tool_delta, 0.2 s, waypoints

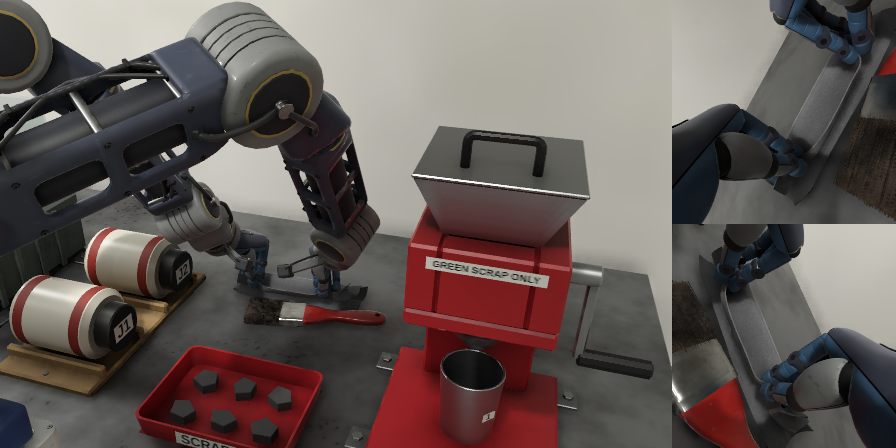R -16 548 856, 2 99 14, -22 -13 97, 0, tips 14 33 105, 20 40 105, 3 39 106, -10 38 102. L -131 549 885, 2 99 14, -54 13 -83, 0, tips 13 -34 106, 17 -45 106, 3 -43 107, -10 -38 102. Camera 580, 0 45 89, 100 -1 0

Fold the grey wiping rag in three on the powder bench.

R500500500501500500500t500518493i497492497m501494497r500500500 L500501500500500500501t502478492i499514495m501508496r500499500
